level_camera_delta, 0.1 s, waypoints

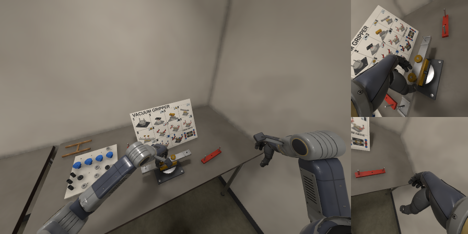R 365 438 297, 0 100 0, 33 0 94, 72, tips 15 3 124, 21 91 125, 4 90 125, -13 91 121, -28 91 109. L -73 561 348, 1 100 1, -36 1 -93, 46, tips 15 -16 125, 24 -78 125, 6 -77 125, -10 -40 66, -22 -39 59. Base. Camera 678, 0 61 79, 100 0 0

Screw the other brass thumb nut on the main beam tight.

R500500500500500500499t500500500i500500500m500500500r500500501l500502499 L500504500500500500484t501492499i500505499m500505499r500500499l501499499 B500500500
